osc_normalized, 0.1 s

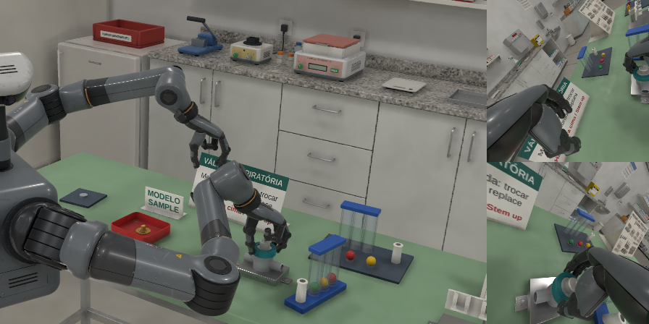R 634 -157 74, 0 0 -100, 97 -24 0, 48, tips 11 14 123, 26 78 124, 6 80 125, -13 40 60. L 637 99 205, 0 0 -100, -95 30 0, 46, tips 16 -16 123, 26 -78 125, 6 -78 124, -13 -40 67. Base. Camera -360 -1312 859, 58 73 -35, 80 -60 7

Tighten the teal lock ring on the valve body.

[0.000, 0.000, 0.000, 0.001, -0.002, -0.107, 0.30, 0.000, 0.000, 0.000, 0.000, 0.000, 0.000, 0.000, 0.000, 0.000, 0.000, 0.000, 0.000, 0.000, 0.000, 0.000, 0.000, 0.000, 0.000, 0.04, 0.000, 0.000, 0.000, 0.000, 0.000, 0.000, 0.000, 0.000, 0.000, 0.000, 0.000, 0.000, 0.000, 0.000, 0.000]
